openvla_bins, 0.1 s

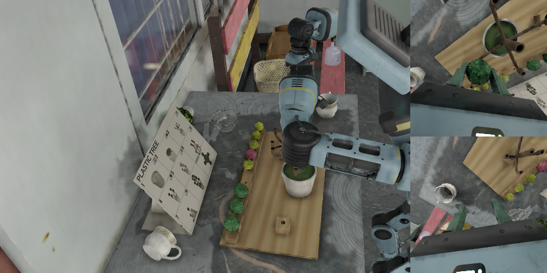R 371 -227 1594, 14 76 63, -79 47 -39, 56. L 339 -37 1427, 15 76 63, -87 41 -29, 50. Base. Camera 1164, -14 -76 -63

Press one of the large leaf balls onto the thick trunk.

128 128 128 128 128 128 130 128 128 128 128 128 128 158 128 128 128
